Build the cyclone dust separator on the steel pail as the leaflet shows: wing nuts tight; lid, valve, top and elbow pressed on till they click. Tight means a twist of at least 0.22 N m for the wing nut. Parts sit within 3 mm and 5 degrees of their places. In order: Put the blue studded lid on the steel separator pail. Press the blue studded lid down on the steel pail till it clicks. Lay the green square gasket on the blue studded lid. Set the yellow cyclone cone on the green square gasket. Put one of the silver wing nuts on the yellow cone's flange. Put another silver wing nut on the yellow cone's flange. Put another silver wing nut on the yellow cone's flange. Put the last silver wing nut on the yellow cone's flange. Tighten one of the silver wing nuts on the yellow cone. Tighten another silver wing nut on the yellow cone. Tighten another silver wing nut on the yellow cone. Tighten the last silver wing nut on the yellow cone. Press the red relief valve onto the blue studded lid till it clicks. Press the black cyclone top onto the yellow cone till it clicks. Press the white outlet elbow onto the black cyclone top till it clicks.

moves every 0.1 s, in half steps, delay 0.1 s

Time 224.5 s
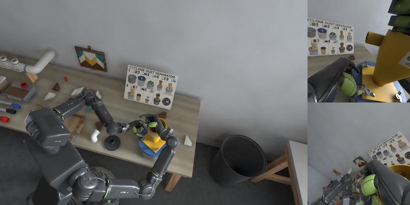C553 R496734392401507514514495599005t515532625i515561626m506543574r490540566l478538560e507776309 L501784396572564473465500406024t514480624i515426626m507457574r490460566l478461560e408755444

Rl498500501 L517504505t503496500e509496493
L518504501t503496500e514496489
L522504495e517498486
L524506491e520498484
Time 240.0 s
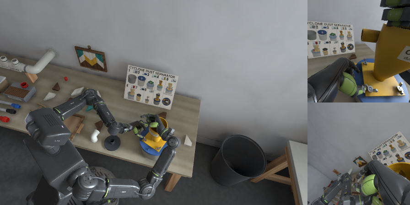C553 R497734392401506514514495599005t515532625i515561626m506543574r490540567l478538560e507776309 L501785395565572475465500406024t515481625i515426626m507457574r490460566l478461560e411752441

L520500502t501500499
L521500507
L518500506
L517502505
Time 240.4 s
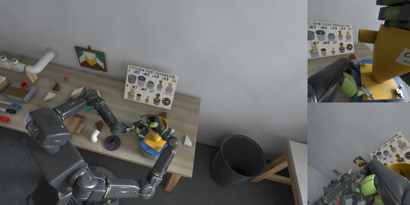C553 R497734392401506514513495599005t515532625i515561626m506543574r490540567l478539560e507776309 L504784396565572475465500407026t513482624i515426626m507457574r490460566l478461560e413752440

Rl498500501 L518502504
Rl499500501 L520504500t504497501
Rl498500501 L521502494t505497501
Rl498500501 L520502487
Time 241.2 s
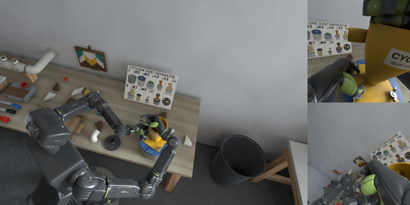C553 R497734392401506514514495599005t515532625i515561626m506543574r490540567l478538560e507776309 L511785393565572475465500406021t516477624i515426626m507457574r490460566l478461560e417752436

Rl498501501 L503500485t501505501
L500500484t500505500
L496500485t499506500
L492502486t498506500
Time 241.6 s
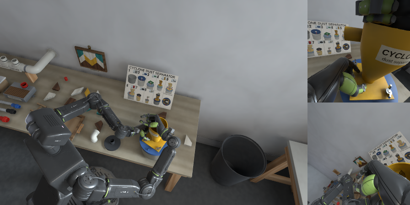C553 R497734392401506514513495599005t515532625i515561626m506543574r490540567l478539560e507776309 L512785390565572475465500406022t518478625i515426626m507457574r490460566l478461560e419752434

L487504487
Rl498500502 L487504490t497505500
L486504496
L484502500t496504500
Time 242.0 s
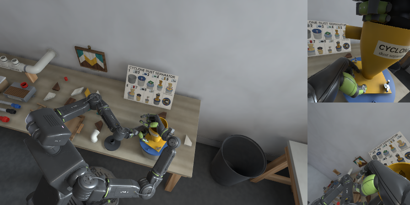C553 R497734392401506514513495599005t515532625i515561626m506543574r490540567l478539560e507776309 L509785387565572475465500406025t518482625i515426626m507457574r490460566l478461560e419752433

Rl497500502 L478502505
Rl498500502 L475502507t495501499
Rl498500502 L475502510t495498499e487492516
L478500515t496496499e485492517
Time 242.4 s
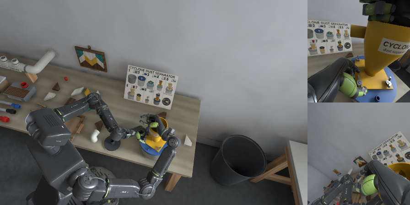C553 R497734392401506514513495599005t515532625i515561626m506543574r490540567l478538560e507776309 L505785387565572475465500406030t516487624i515426626m507457574r490460566l478461560e418753435

L484498518t497495500
Rl498501501 L489498521t498495500
L495498519t498494500
L499498518
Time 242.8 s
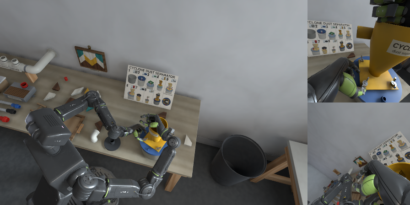C553 R497734392401506514513495599005t515532625i515561626m506543574r490540567l478538560e507776309 L502785390565572475465500406027t513484624i515426626m507457574r490460566l478461560e415752438

L501498514t500495499
L500498510t501495499
Lt501495499
L501498504
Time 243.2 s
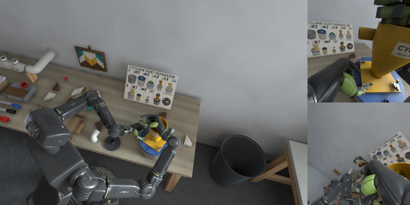C553 R497734392401506514513495599005t515532625i515561626m506543574r490540567l478539560e507776309 L501785392565572475465500406026t513482624i515426626m507457574r490460566l478461560e413752440

Lt502495500
hold
hold
hold
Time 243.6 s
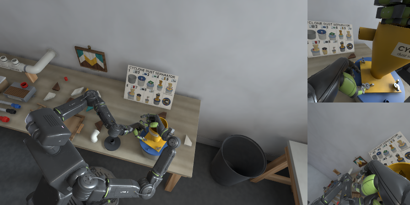C553 R497734392401506514513495599005t515532625i515561626m506543574r490540567l478539560e507776309 L501785392565572475465500406025t513481624i515426626m507457574r490460566l478461560e413752440

Lt503496500
L502500506
L504500512
L507500515
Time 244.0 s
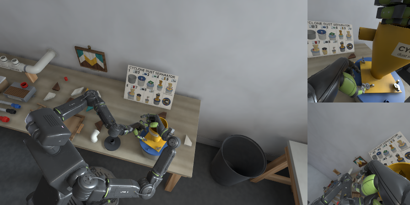C553 R497734392401506514513495599005t515532625i515561626m506543574r490540567l478539560e507776309 L502785393565572475465500406025t514481625i515426626m507457574r490460566l478461560e413752440

L510498515t503495499
L511498514t503495499
L511500514
L511500511
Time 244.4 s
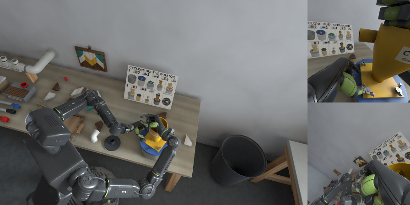C553 R497734392401506514513495599005t515532625i515561626m506543574r490540567l478539560e507776309 L503785395565572475465500406024t515480624i515426626m507457574r490460566l478461560e412752440

L512500509t503495499
L513500507
L515500506
L515500503t504492499
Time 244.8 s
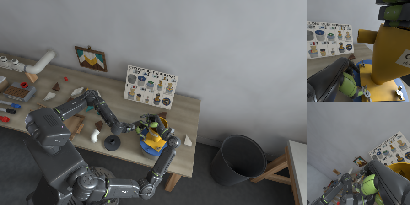C553 R497734392401506514513495599005t515532625i515561626m506543574r490540567l478539560e507776309 L505785396565572475464500407028t514484624i515426626m507457574r490460566l478461560e413752440

L516502500t504490499e511494491
L514502499
L511502501t506488499
hold
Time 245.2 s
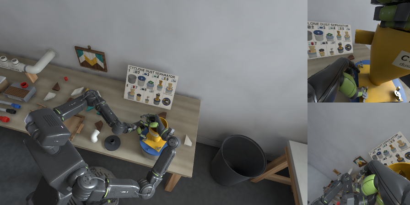C553 R497734392401506514513495599005t515532625i515561626m506543574r490540567l478539560e507776309 L507784395565572475464500407028t512484624i515426626m507457574r490460566l478461560e414751439

Lt508487499
Lt508486499
Rl498500501 Lt509486499
Lt509485499
L505498503t510485499
L498490501t510485498
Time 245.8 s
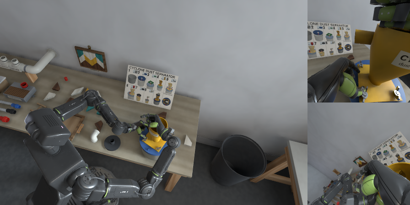C553 R497734392401506514513495599005t515532625i515561626m506543574r490540567l478538560e507776309 L507784395565572474464500407027t512483625i515426626m507457574r490460566l478461560e414751439

L498484491t509486498
L505486473t504491498
L507494461t496507501
L508508465t494511502
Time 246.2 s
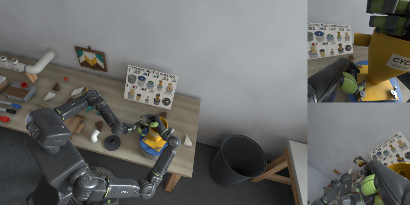C553 R497734392401506514513495599005t515532625i515561626m506543574r490540567l478538560e507776309 L507781392565572475465500406013t522469623i515426626m507457574r490460566l478461560e416750438

L505518478t494510501
L503520490e507504492
L497516500
Rl498501501 L491508502
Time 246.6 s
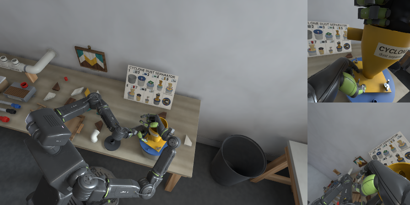C553 R497734392401506514513495599005t515532625i515561626m506543574r490540567l478538560e507776309 L508784387565572475465500406024t516480624i515426626m507457574r490460566l478461560e419751434

L484504502
L479502506
L477500510
L481500512
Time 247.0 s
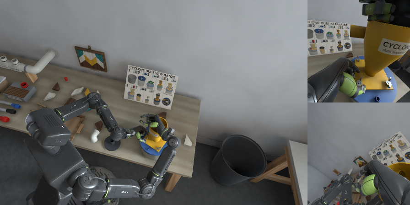C553 R497734392401506514513495599005t515532625i515561626m506543574r490540567l478539560e507776309 L505785387565572475465500406024t515481624i515426626m507457574r490460566l478461560e418752435

L486498514
Rl498500502 L489498519
L494498518t499498500
L496500518
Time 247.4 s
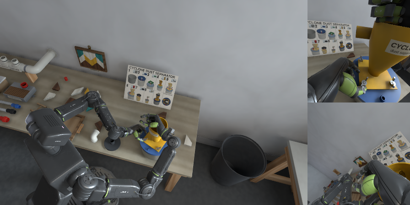C553 R497734392401506514513495599005t515532625i515561626m506543574r490540567l478539560e507776309 L502785389565572475465500406026t516482624i515426626m507457574r490460566l478461560e415752438

L499500518t498496500
L504498518
L504498515t498495499
Lt499494499
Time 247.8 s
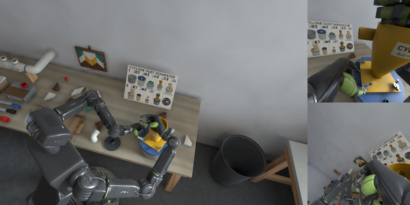C553 R497734392401506514513495599005t515532625i515561626m506543574r490540567l478539560e507776309 L502785392565572475465500406027t515484625i515426626m507457574r490460566l478461560e413752440

L502500509t499493499
Lt499493499
Lt499492499
hold
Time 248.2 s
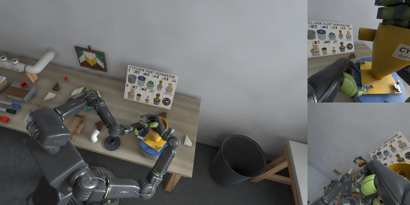C553 R497734392401506513513495599005t515532625i515561626m506543574r490540567l478539560e507776309 L502785393565572475465500407027t514484625i515426626m507457574r490460566l478461560e413752440

Lt500492499
Lt500491499
L502500509
L506500513t501491499e500492500
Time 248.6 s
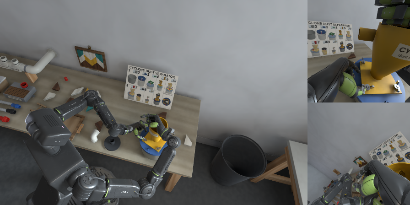C553 R497734392401506513513495599005t515532625i515561626m506543574r490540567l478539560e507776309 L502785393565572475464500407026t514482624i515426626m507457574r490460566l478461560e413752440

L509500518
L512500519t501491499
L515500519t502489499
L516500518t502488498
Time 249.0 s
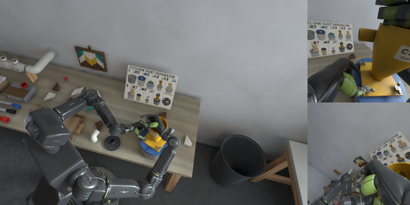C553 R497734392401506513513495599005t515532625i515561626m506543574r490540567l478539560e507776309 L503785394565572475464500407028t513484625i515426626m507457574r490460566l478461560e413751440

L520500515t504486498
L520502512t505484498
L520502510t507482498
L523504507t509480498
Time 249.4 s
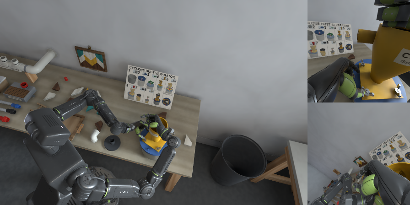C553 R497734392401506513513495599005t515532625i515561626m506543574r490540567l478539560e507776309 L505784395564572474463499407031t509488624i515426626m507457574r490460566l478461560e413751440

L522504505t511479498
R499536508 L521506507t514477498
L521506507t516477498
Lt517475497
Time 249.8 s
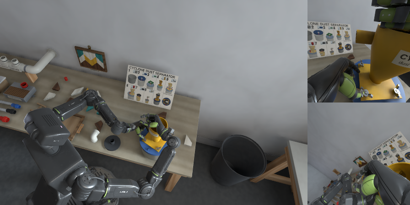C553 R497734392401507514513495599005t515532625i515561626m506543574r490540567l478539560e507776309 L505784395564572474463499407031t506487624i515426626m507457574r490460566l478461560e413751440

Lt519475497
Lt520474496
Rl498500502 Lt521473496
L522506508t521473495
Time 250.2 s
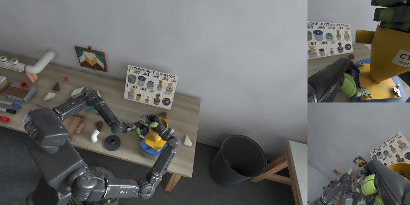C553 R497734392401507514513495599005t515532625i515561626m506543574r490540567l478539560e507776309 L505784394564572473462499407028t508484624i515426626m507457574r490460566l478461560e413751440

L527506509t522473495
L530506509t523473494
L533504510t523472494
Rl498500501 L529502511t522472493
